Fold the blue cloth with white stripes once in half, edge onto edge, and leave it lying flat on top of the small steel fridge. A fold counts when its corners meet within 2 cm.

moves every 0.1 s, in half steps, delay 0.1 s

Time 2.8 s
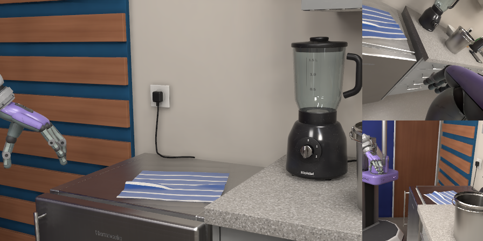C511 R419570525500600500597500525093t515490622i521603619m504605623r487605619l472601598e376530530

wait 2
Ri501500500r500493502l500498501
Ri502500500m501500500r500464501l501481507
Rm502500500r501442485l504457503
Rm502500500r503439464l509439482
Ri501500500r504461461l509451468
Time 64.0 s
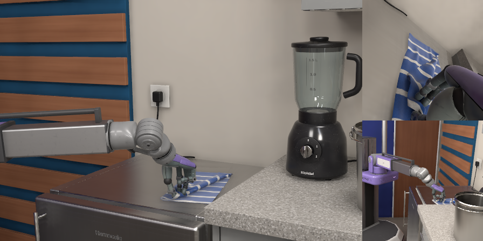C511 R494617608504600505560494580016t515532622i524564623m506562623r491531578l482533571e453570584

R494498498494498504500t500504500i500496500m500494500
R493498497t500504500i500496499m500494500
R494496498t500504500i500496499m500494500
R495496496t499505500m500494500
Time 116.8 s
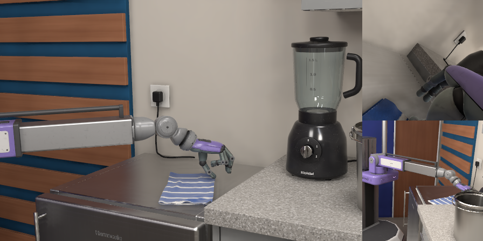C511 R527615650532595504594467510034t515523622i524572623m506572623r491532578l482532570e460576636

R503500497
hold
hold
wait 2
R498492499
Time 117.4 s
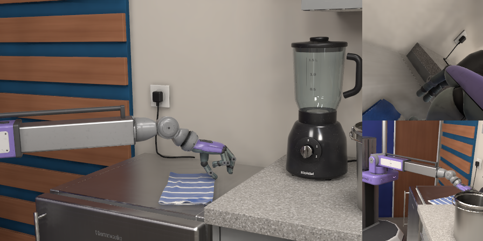C511 R528615650532595504594467510034t515523622i524572623m506572623r491532578l482532570e461577636

R498486499
R496474499
R494466498
R494472498
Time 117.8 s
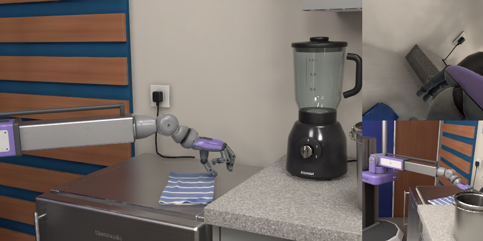C511 R528611650533594504594467510034t515523622i524572623m506572623r491532578l482532570e461573636

hold
hold
hold
R491476496t500497499i500504500m500504500
R481452493t500493499i500507500m500507500
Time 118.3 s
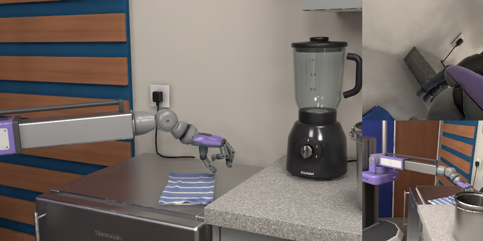C511 R527610650532595504594467510034t515523622i524572623m506572623r491532578l482532570e461572636

R462432488499498502500t500490500i500510500m500510500
R444430485500496504500t500489500i500511500m500511500
R424436486498492510500t500488500i500511500m500511500
R411446485497488514500t500488500i500511499m500511500
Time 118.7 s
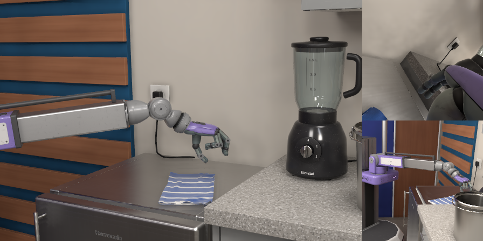C511 R519598648531595504594469512056t515512622i524584623m507584623r491532578l482532570e452559633

R401458484497486518500t500488500i500511499m500511500
R397468484497488518500t500489500i500510498m500511500
R397474484498488516500t500489500i500510497m500511500
R395474483496488516500t500491500i500508498m500509500
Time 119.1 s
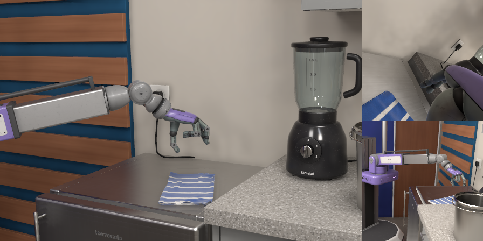C511 R499590645520598504596479520084t515498622i524597621m507597623r491532578l482532570e437550628

R393474483496492516500
R393474483497496514500
R396476481497498514500
R396474479497498514500
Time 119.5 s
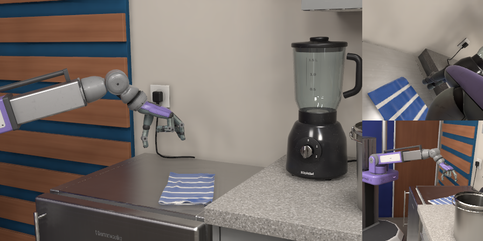C511 R478585642512599503596488525093t515490622i524603619m507605623r491532578l482532570e421544625

R396474479497500514500
R399474478498500512500
R411478481498500512500
R427482483498500510500
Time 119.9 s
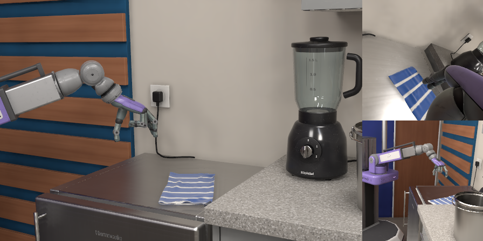C511 R458581638504600501597496526093t515490622i524603619m507605623r491532578l482532570e405539622

R457488490
R483494494499500504500
hold
hold
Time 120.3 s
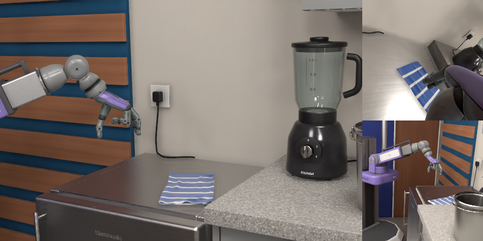C511 R451579636501600500597499525093t515490622i524603619m507605623r491532578l482532570e401538621

hold
hold
hold
hold
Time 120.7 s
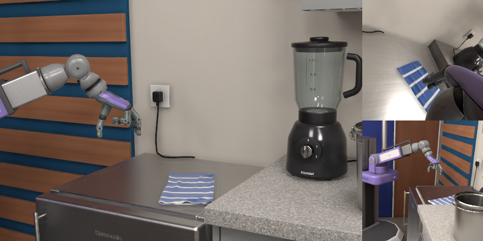C511 R451579636500600500597500526093t515490622i524603619m507605623r491532578l482532570e402537621

hold
hold
hold
hold
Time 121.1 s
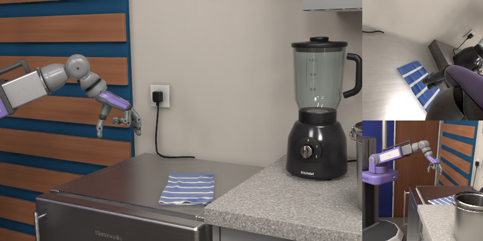C511 R451579636500600500597500526093t515490622i524603619m507605623r491532578l482532570e402537621

done
